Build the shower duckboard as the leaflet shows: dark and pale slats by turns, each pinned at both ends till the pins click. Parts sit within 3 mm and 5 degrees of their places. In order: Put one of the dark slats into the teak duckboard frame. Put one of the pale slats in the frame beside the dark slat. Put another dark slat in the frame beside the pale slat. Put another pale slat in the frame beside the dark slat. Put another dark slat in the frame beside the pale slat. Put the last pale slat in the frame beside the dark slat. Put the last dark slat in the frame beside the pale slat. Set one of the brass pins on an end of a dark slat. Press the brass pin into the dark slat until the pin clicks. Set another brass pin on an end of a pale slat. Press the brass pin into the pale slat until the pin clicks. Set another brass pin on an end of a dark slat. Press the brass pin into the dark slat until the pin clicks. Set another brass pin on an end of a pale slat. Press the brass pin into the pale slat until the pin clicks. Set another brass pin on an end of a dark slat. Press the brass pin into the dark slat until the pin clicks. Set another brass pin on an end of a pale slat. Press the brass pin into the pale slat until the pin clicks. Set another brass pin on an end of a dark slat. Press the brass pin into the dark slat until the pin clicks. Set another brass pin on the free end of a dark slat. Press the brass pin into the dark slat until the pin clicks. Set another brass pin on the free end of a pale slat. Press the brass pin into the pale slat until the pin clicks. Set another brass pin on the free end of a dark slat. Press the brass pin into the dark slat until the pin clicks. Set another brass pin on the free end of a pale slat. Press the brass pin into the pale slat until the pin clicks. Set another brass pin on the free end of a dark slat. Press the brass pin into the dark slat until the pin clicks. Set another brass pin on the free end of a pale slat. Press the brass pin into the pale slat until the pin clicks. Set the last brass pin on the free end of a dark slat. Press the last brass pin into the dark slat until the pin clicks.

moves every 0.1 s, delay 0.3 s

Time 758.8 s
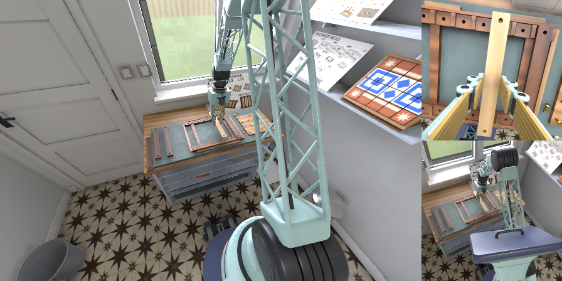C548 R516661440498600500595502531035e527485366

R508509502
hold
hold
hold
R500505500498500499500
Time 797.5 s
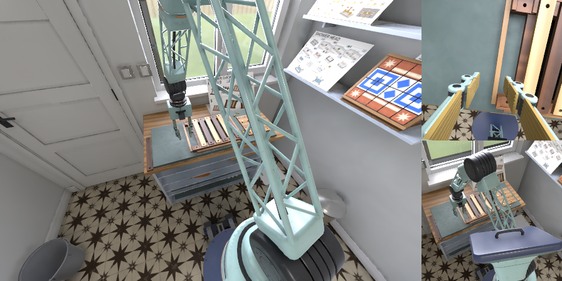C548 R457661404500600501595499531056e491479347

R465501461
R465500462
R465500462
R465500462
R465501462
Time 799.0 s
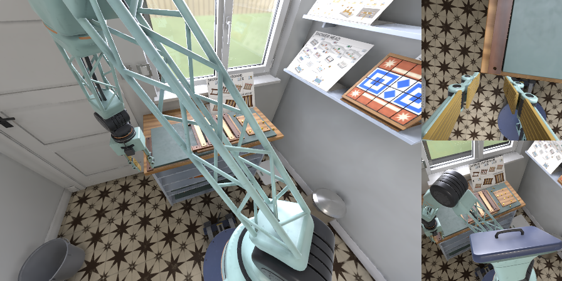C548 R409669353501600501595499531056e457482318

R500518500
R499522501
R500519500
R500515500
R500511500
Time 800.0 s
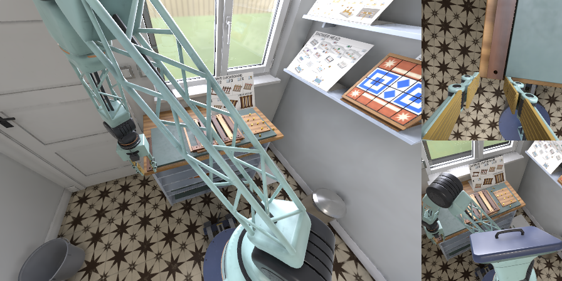C548 R409680353500600500595500531056e451489324

R489500497
R487500497
R486500497
R487500496
R489500497
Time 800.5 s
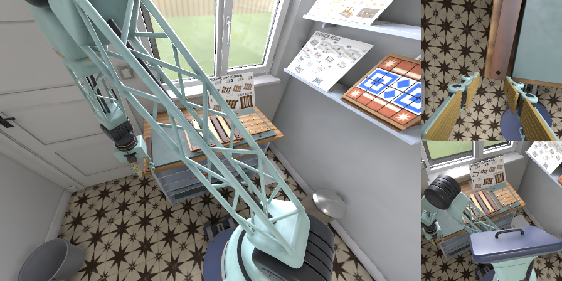C548 R406681352500600500595500531056e448491322

R493500499
hold
hold
hold
R503487502
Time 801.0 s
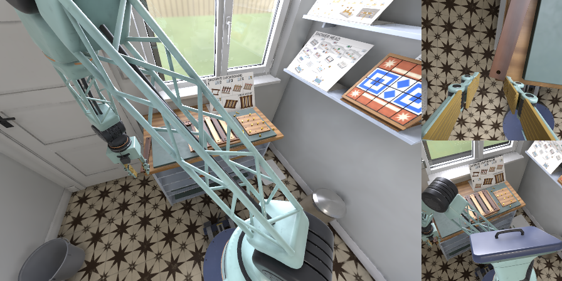C548 R400681350500600500595500531056e445492320

R505474506
R503469517500502500500
R497474530500504500500
R493481540499505499500
R492486545499506499487
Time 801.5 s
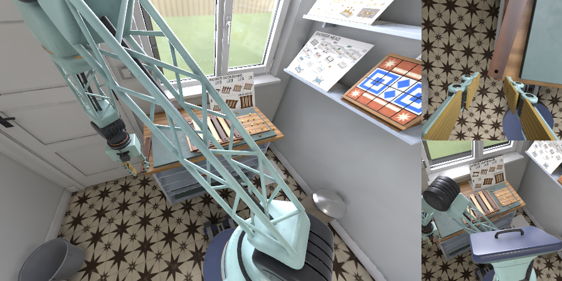C548 R400678351500600500595500531056e449488319

R491491545500506500500
R493492541501506500500
R494493534501504500500
R495496525501502500500
R497497514502501501500
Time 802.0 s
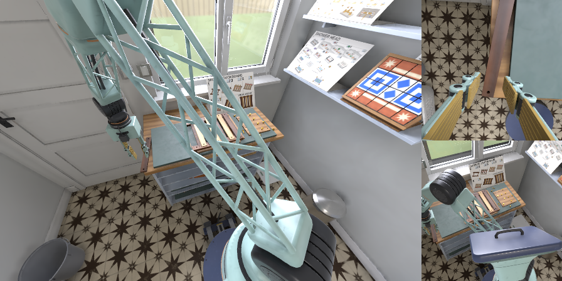C548 R398665372500600499598500522047e455488327

hold
hold
R500501499501500500500
R500502501
R499512506
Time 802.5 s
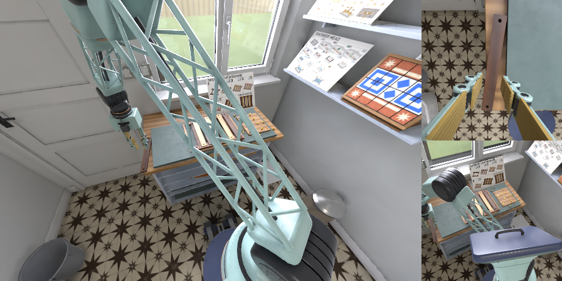C548 R396663384500600499598501517043e456491333

R498524511
R497531510
R498530506
R499523503
R500517501
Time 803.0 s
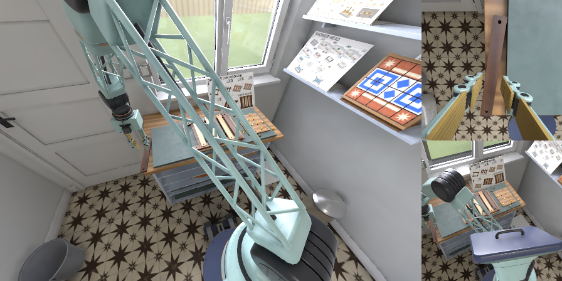C548 R395668386500600500598500517043e454495335

R500511499
R500507500
R500504500
hold
hold
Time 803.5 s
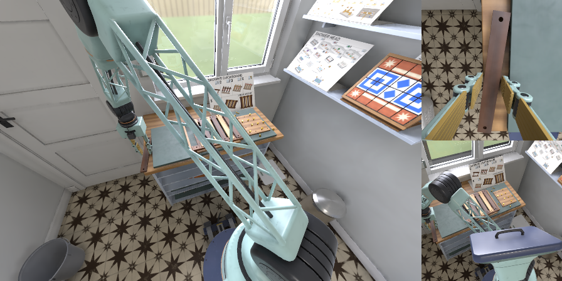C548 R395680388500600499598500517043e449503340

R500501500500500500460
R500501500500500500460
R500500500500500500460
R500500500500500500490
R500500500500500500490
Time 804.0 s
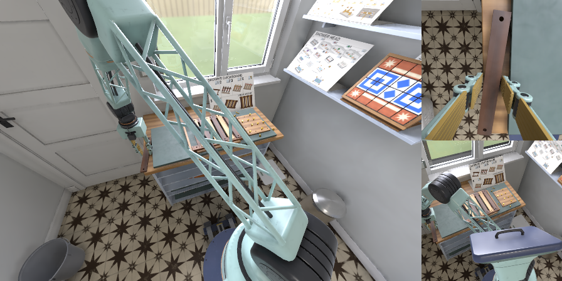C548 R395681388500600500598500518043e449503340

R500500500500500500490
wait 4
R500486500
R500471500
R504459502
R510459505
R524469512499499499500
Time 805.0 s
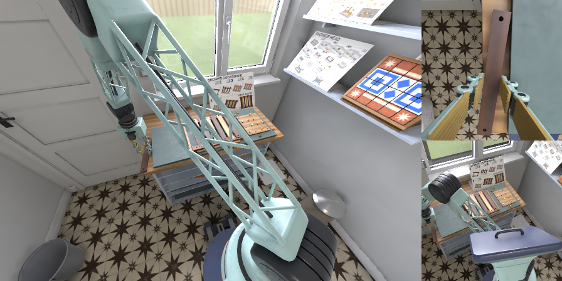C548 R395679388500600500598500518035e450502339

R538484519499498500500
R545496523499498500500
R546498523500498499500
R546500522500497498500
R546501523500497498500
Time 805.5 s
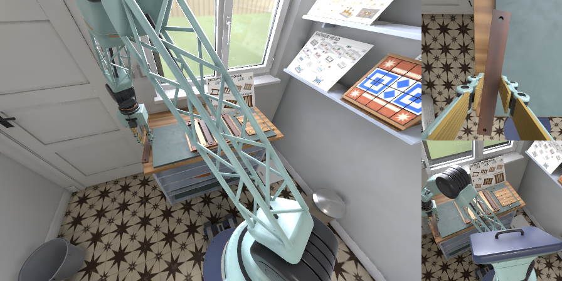C548 R405662393499600500598501519035e462490337

R545500523500497499500
R545499522501497499500
R546500522501497498500
R545500522501498498500
R545500523500498498500
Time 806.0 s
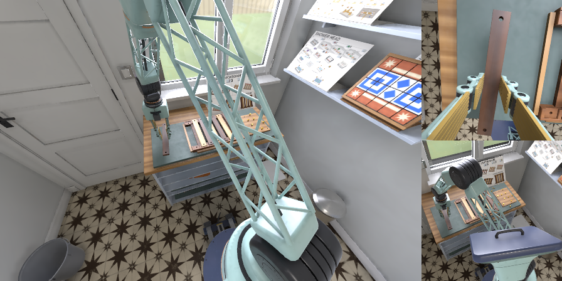C548 R427661404499600499597502524035e477486346

R545500522500498499500
R543502521501498499500
R538503518
R527508514501499498500
R517513509
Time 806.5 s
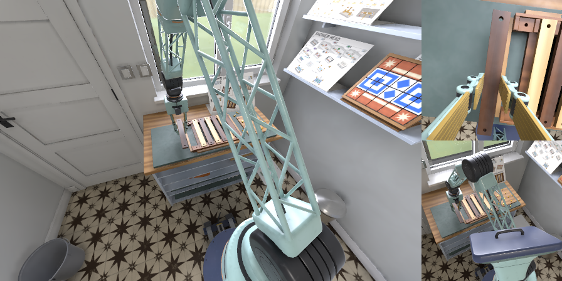C548 R453661416499600499596501529035e492484354

R507510504
R502503500
hold
R499500500
hold
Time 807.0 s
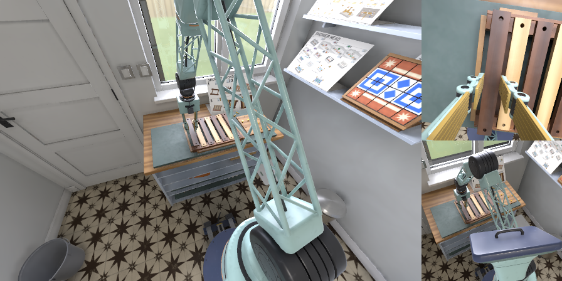C548 R468666424499600499595501531035e499487359

hold
R500504500498500500500
R500509499496500499500
R500511500
R500508500
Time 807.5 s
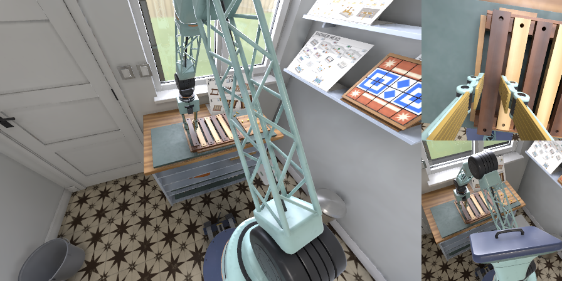C548 R468666424500600500595500531035e498487359

R500505501
R500504501502499501500
R500504501503500501500
R500504499503500501500
R500503499
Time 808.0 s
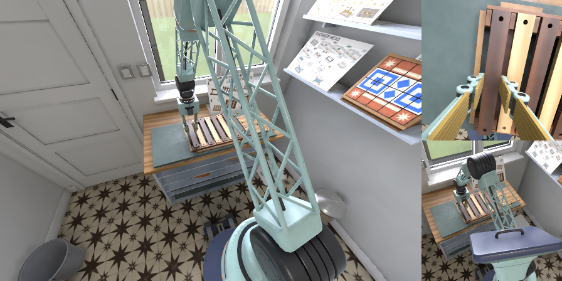C548 R468670424501600497595500531035e497491363

hold
hold
hold
hold
R500501500
hold
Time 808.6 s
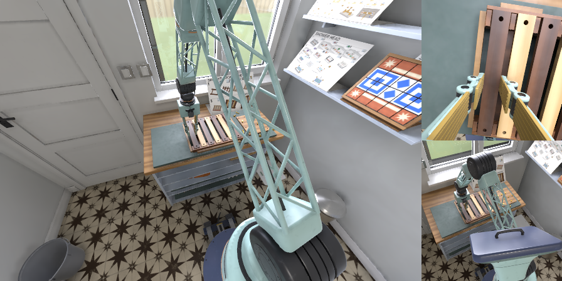C548 R468672424500600500595500532035e497490362

hold
R500502500500500500510
R500502500500500500504
hold
hold
R500500501
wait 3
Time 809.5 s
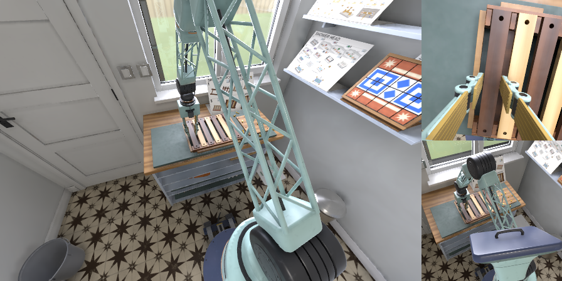C548 R468672424500600500595500532039e497491363

hold
hold
hold
R500499499
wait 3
R502487501
R506474503
R520473507
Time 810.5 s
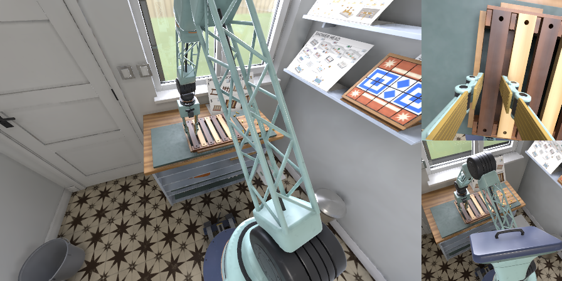C548 R468672424500600500595500532039e497490362

R534482513499500500485
R544491516
R547497517
R547500518
R547500517
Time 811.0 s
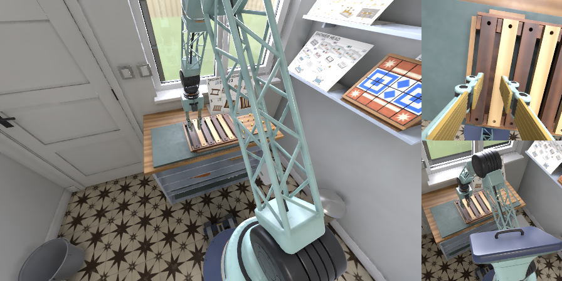C548 R477662427500600500595500532039e504484359

R548500517
R548501517
R547501517
R547500517
R547500517
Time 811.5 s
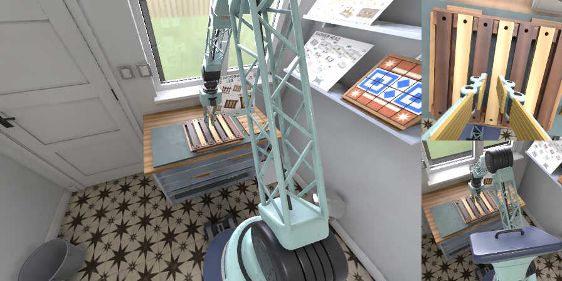C548 R500661436498600499595502532024e521485365

R547501517
R546501517
R546500517
R547500518
R546500517
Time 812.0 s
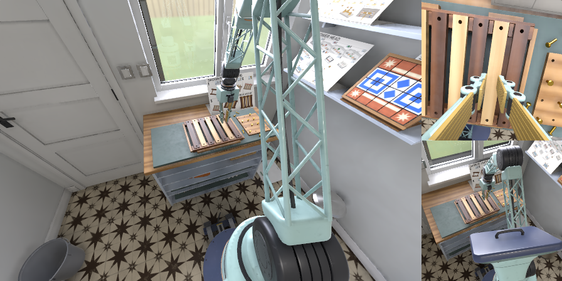C548 R529661446498600499595502532024e537487370

R544502516
R539503515
R529507511
R519511507
R508508504
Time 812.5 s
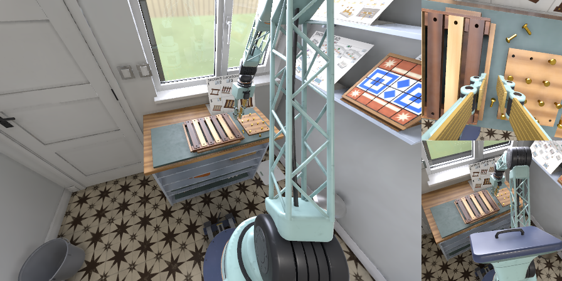C548 R554661455498600499595502532024e552492374

R502503501
hold
hold
R500507500
R500514500
